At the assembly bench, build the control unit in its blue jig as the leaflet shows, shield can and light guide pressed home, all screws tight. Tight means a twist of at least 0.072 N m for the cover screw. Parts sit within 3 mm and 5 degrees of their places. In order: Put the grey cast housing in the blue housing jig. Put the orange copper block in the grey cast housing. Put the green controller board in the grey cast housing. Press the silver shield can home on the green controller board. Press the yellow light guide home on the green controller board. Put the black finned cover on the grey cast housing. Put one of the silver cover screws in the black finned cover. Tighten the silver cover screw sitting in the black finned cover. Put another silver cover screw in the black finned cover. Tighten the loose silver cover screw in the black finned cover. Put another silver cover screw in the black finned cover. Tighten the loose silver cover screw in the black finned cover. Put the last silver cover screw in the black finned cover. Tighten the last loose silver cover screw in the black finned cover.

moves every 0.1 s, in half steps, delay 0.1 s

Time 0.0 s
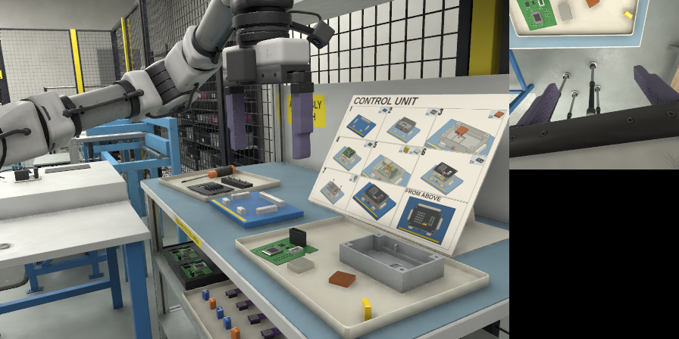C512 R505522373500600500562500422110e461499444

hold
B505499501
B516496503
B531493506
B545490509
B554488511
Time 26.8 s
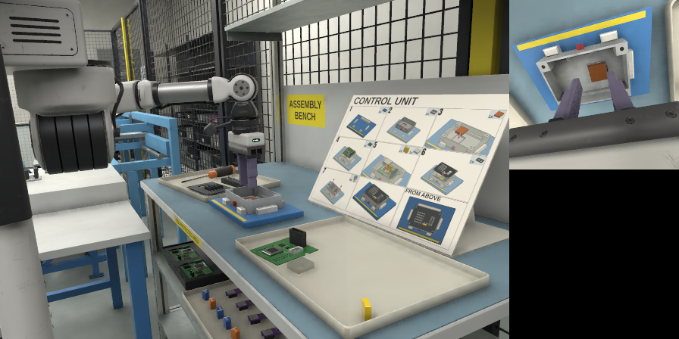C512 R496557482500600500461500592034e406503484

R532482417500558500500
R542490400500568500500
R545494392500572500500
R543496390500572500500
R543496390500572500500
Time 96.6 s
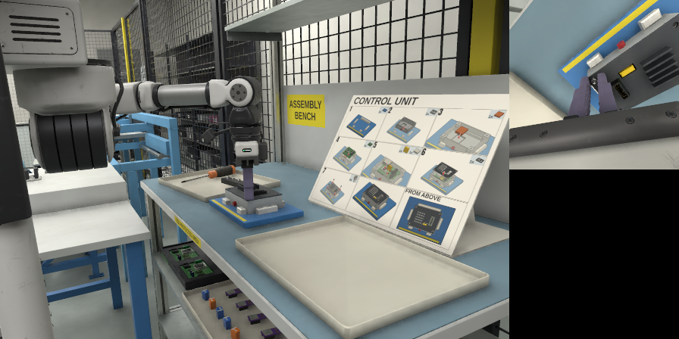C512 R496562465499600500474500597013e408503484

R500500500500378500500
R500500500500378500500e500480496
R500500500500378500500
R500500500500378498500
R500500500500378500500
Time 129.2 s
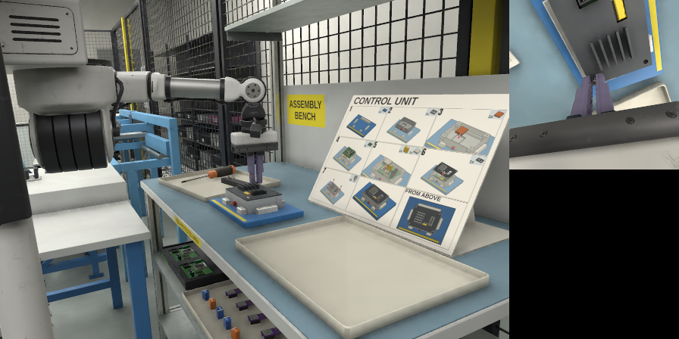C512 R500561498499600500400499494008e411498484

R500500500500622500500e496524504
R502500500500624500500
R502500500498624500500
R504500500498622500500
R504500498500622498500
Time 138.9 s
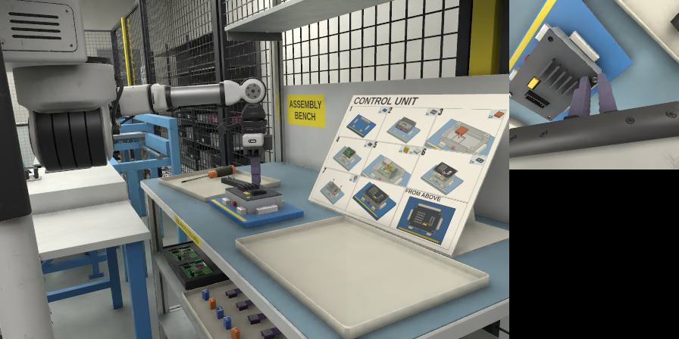C512 R500562498499600500487500599013e411505486

R498500500500378500500
R500500500502378500500
R500500500502378500500
R500500500500378500500
R500500502500376500500
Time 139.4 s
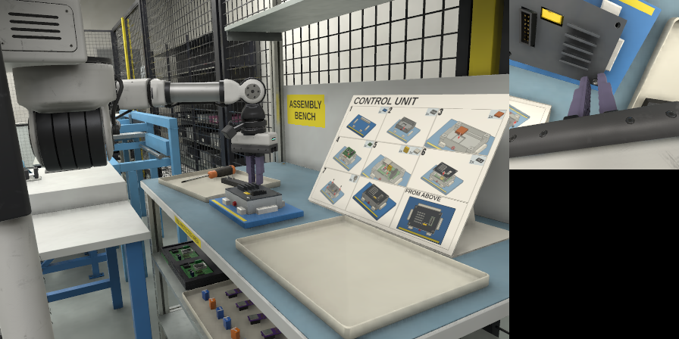C512 R500562498499600500405499531012e411501485

R500500502500376500500
R502500500500378500500
R502500500500378500500e498486496
R502500500500378500500
R500500500500378500500
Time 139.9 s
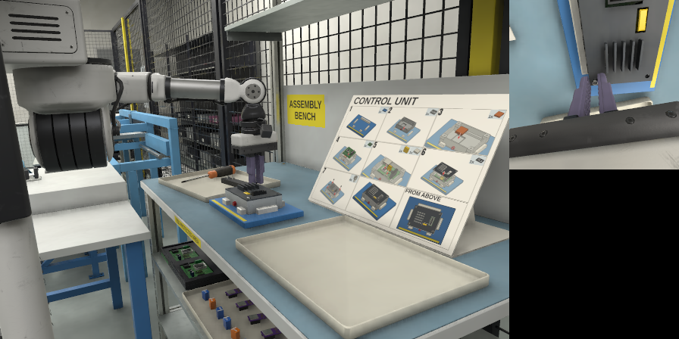C512 R500562499500600500431500427012e411496484

R500500498500384500488
R498500498500420500500
R500498500500462500500
R498500498500488500500
hold
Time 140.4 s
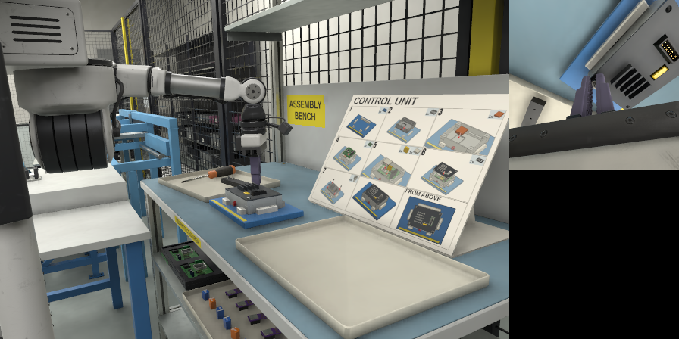C512 R500562499500600500485500401008e412492483

hold
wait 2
R498498498500550502500e498516504
R498498498500600502500
R498500498500622500500
R500500500500624500500
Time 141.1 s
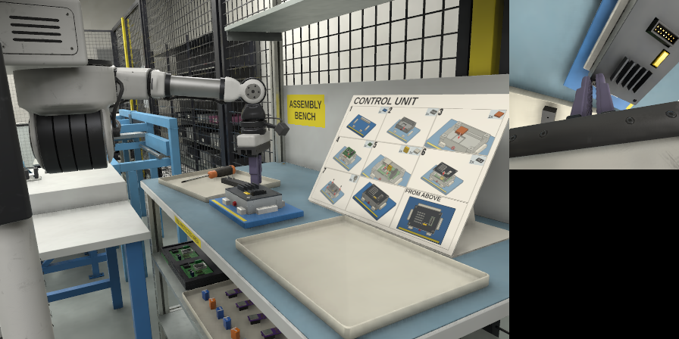C512 R500562498500600500443500418008e411496484

R500500500500624500500
R500498502500622500500
R500498500500622500500
R500500500500622500500
R502498500500622500500e502522504
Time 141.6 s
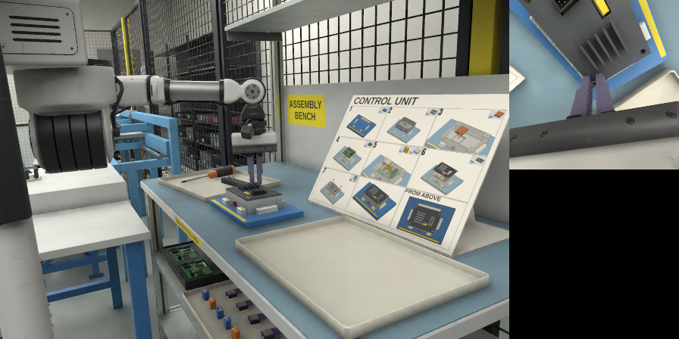C512 R500562498500600500401500516008e411500485

R502498500500622500500
R502498500500624500500
R504498498500624500500
R504498498500622500500
R504500498498622498500
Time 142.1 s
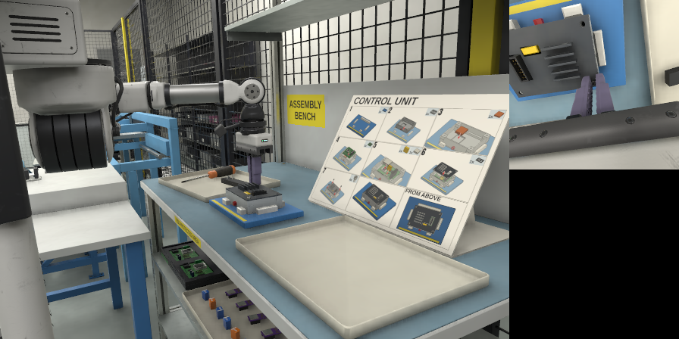C512 R500562499499600501472499596008e411504485

R504500498498624498500
R504498496498624500500
R505498494498624500500
R505500494498622500500
R505500494498622500500e502520502
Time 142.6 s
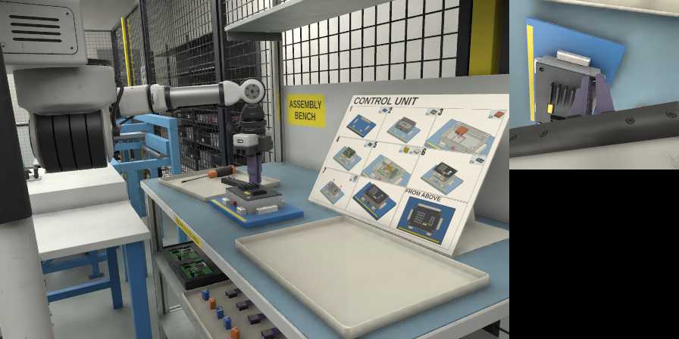C512 R500562499499600501575500567008e411507486

R505498494498624500500
R503498494498624500500
R501500494498624500500
R501500494498622500500
R503500494498622500500
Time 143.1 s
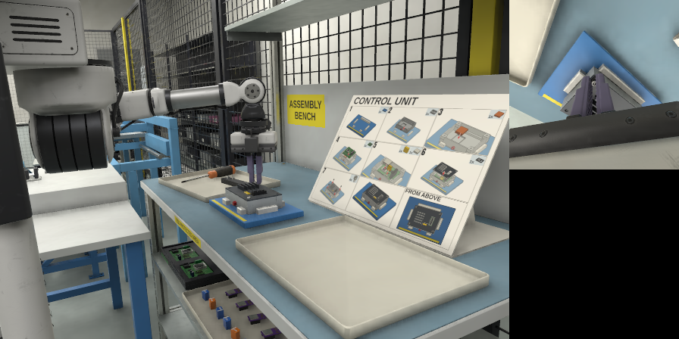C512 R500562499500600501592500461008e411510486

R501500494498624502500
R501500494498616502514
R499500494498580500505
R498500496498532500500
R498500496498464500500
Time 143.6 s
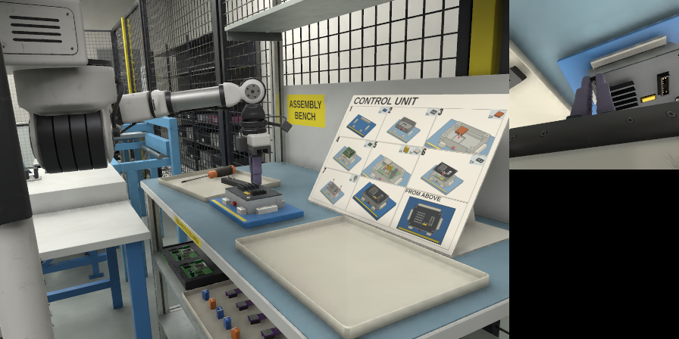C512 R500562499501600500526500404009e411511486

R500500498500408500500e500498500
R500500500500382500500
R500500500500378500500
R500500500498378500500
R500500500498376500500
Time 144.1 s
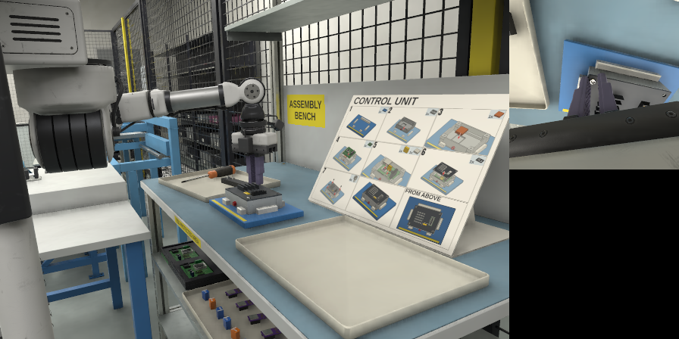C512 R500562498500600501591500458013e411510486

R500500500500376500500e502496500
R498500500500378500500
R500500500500378500500
R500500500500378500500
R500500500500378500500
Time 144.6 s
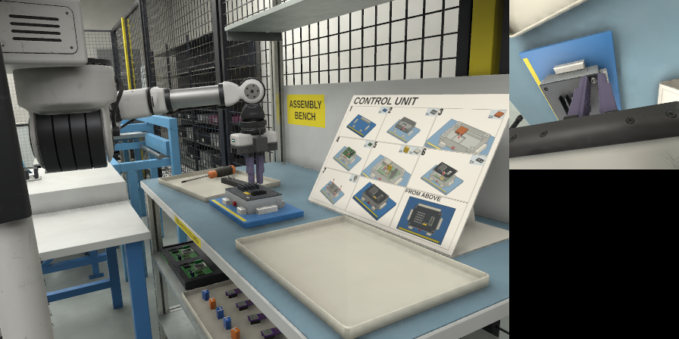C512 R500562498500600500577500564013e411507486

R498500500500378500500
R500500500500378500500
R500502498500378500500e500496500
R502502500500376500500
R500500500500376500500
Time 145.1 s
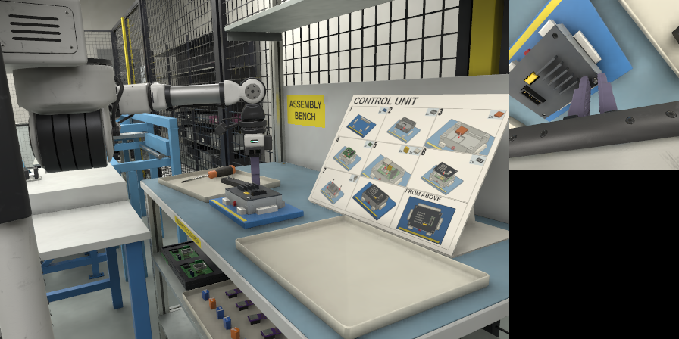C512 R500562498499600500476500597013e411505486

R500498500502378500500
R500498500502378500500
R500500500500378500500
R500500500500378498500
R500498500500378500500
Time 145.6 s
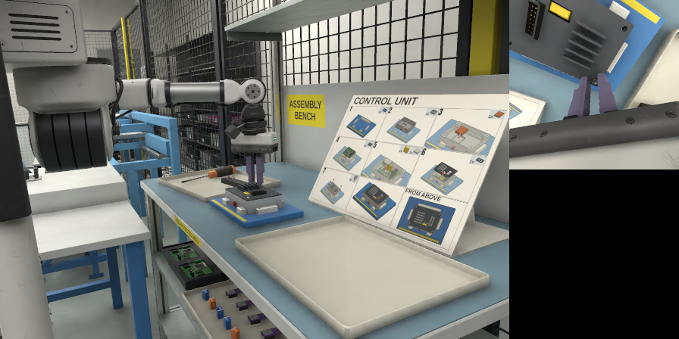C512 R500562498499600500402500520013e411500485

R500498500500378500500e502488498
R500500502500378500500
R500500502500376500500
R500500500500376500500
R500500498500386500487
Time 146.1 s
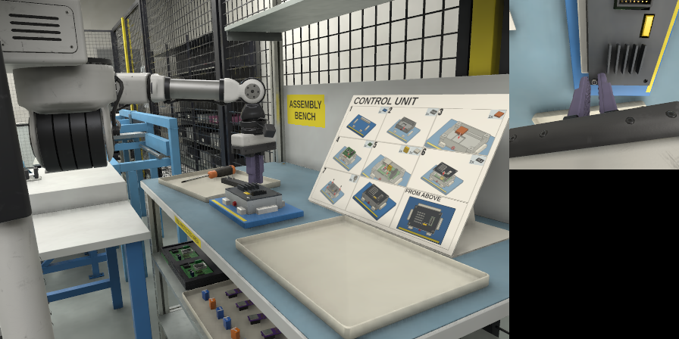C512 R500562499500600500440500420013e411495484

R500502498500422500500
R500500500500462500500
R500500500500486500500
hold
hold
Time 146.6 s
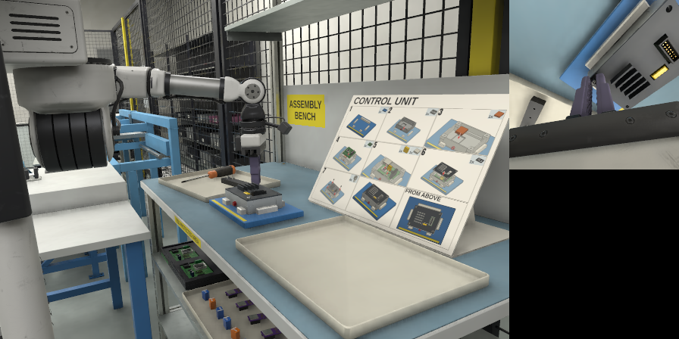C512 R500562499500600500485500401008e411493484

hold
hold
R500500498500546500500
R500500498500588500500
R500500498500606502500e497528506
R500500498500608500500
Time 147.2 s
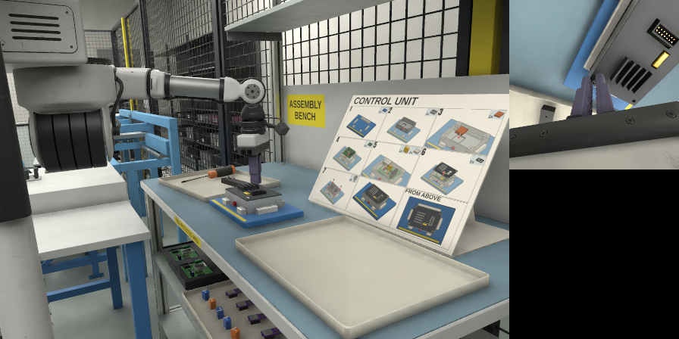C512 R500562499500600500448500415008e411496484

R500500498500608500500
R500500500500608500500
R500500500500608500500
R500500500498606500500
R500500500498606500500
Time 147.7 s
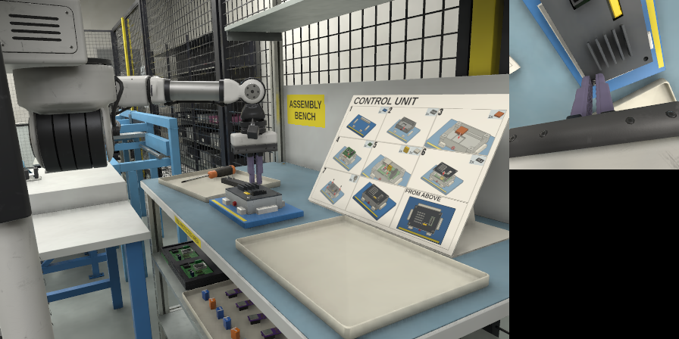C512 R500562498500600500400500497008e411500485

R500500500500608500500
R500500500500608500500
R502500498500606500500
R502500498500606500500
R502500498500608500500e500518502
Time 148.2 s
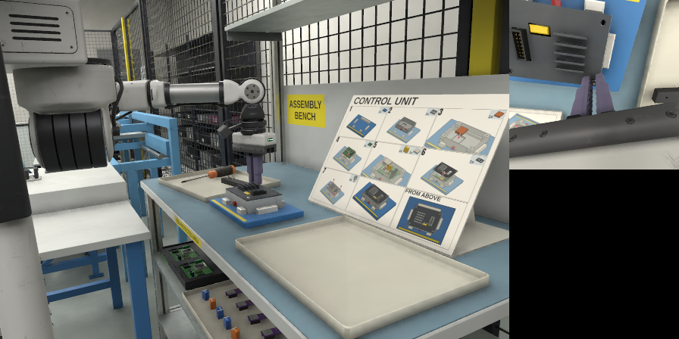C512 R500562499499600500442499581008e411503485

R502500498498608500500
R504500498498608500500
R502500498498608500500
R502500498498608500500
R502502496498606500500
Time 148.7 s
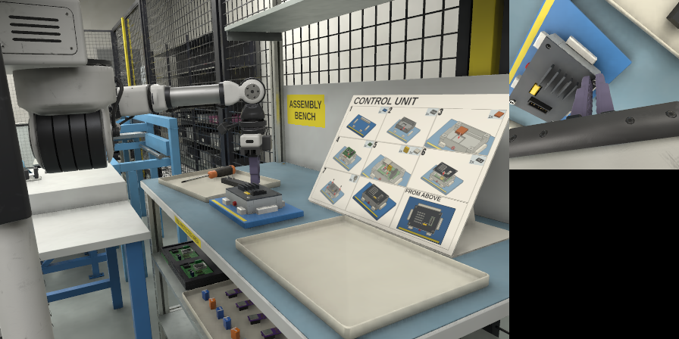C512 R500562499499600501536500593008e411507486

R502502496498602500500
R502502496498580500500
R502502496498554500500
R502502496498538500500
R500500500500494500500
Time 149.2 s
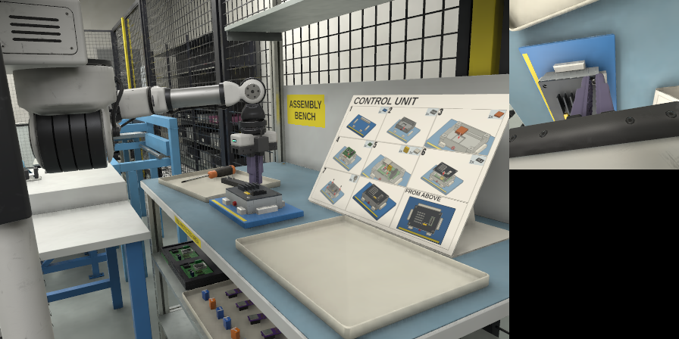C512 R500562499500600501588500547007e411508486

hold
hold
hold
hold
R500500500500544500500
R500500500500590500500
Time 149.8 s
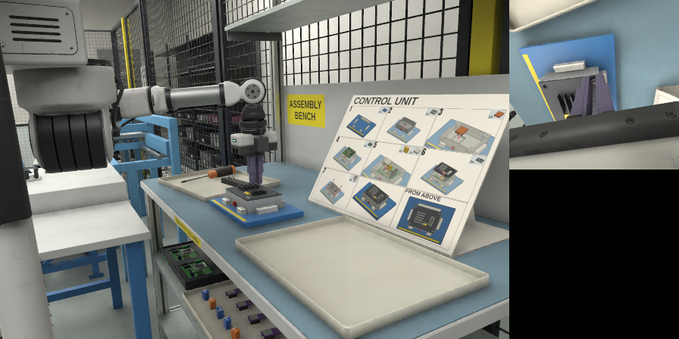C512 R500562499500600501587500549007e411508486

R500500500500606500500
R500500500500600500500
R500500500500584502500
R498500500500566502500
R500500500500546500500
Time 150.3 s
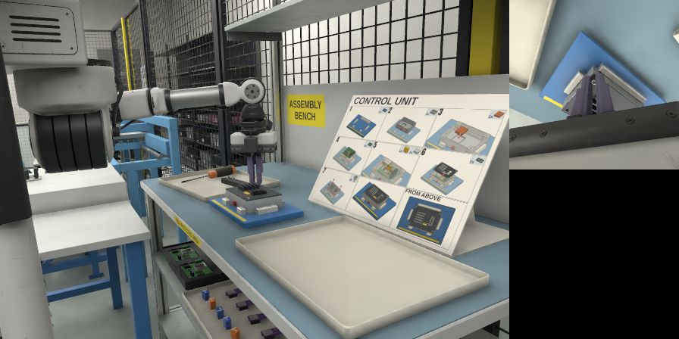C512 R500562499500600501594500467008e411509486

R500500500500530500514
R500500500500518500506
hold
hold
hold
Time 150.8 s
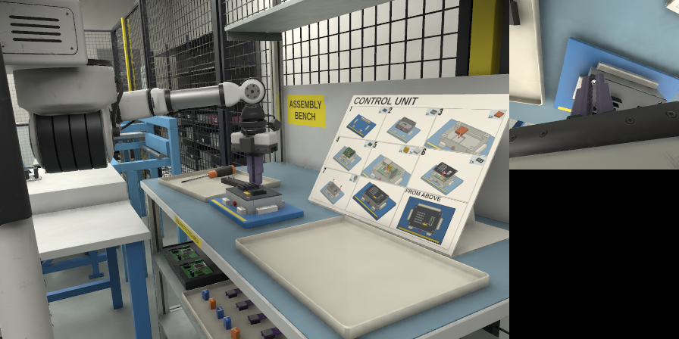C512 R500562499500600501586500449020e411510486

hold
hold
hold
R498484502
R496468504500500500507
R492456519500494500500
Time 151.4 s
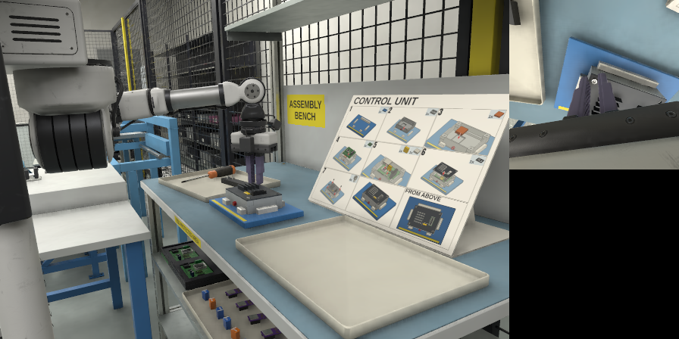C512 R500560499500600501586500449013e410508486

R489456535500482500500
R486472539500450500500
R486492539500420500500
R481502550500406500500e498502500
R476504564498404500500e498502500
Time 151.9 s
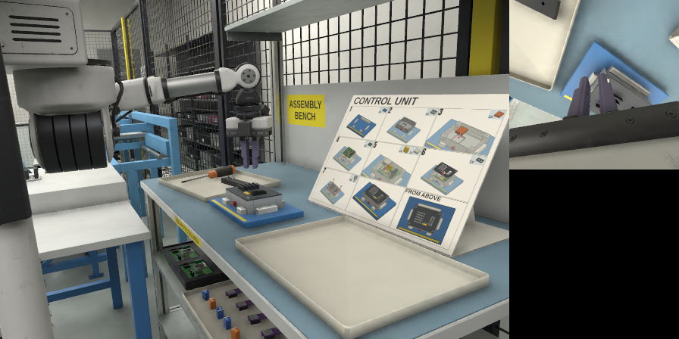C512 R496553508500600501599500489014e410504485

R473504570498404500500e500498500
R473502572500404500500
R475502570502404500500
R477504570502404500500
R475506568500402500500
